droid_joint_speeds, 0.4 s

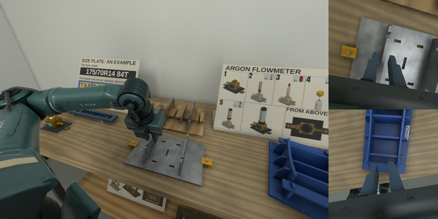R joints 107 48 -75 111 -85 97 49, 453 -172 175, 35 10 -93, 27 -96 0, 20. L joints 103 74 -88 137 -98 93 78, 375 286 60, 36 10 -93, 28 -96 0, 20. Torso joints 261. Base. Head 34 28. Camera 105 51 366, 73 49 -48, 56 -83 0

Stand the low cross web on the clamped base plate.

[0.00, 0.00, 0.00, 0.00, 0.00, 0.00, 0.00, 0.82, 0.20, -0.34, -0.02, -0.61, 0.14, 0.07, -0.27, 0.82, 0.000, 0.000, 0.000, 0.000, 0.00, 0.00]
